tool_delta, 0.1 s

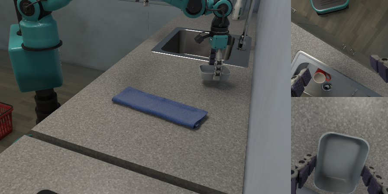R 294 435 939, 5 100 0, 1 0 100, 83. L -15 284 1483, 0 100 0, -39 0 92, 116. Camera 1405, 2 52 86, 100 -3 0

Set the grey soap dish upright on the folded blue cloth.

R509492491500500500497 L500500500
